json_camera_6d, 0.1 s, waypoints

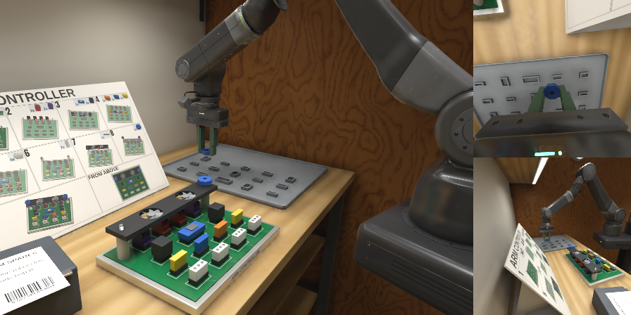R -83 -22 962, -4 95 32, -85 -20 49, 29. Base. Camera 375, 4 -95 -32
{"arm": {"position": [-0.083, -0.022, 0.962], "rotation": [-0.527, 0.257, -0.810, -0.849, -0.200, 0.489], "gripper": 0.029}, "base": [0.000, 0.000, 0.000]}

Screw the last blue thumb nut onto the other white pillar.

{"arm": {"position": [-0.096, -0.009, 0.910], "rotation": [-0.388, 0.277, -0.879, -0.921, -0.160, 0.356], "gripper": 0.020}, "base": [0.000, -0.001, 0.000]}
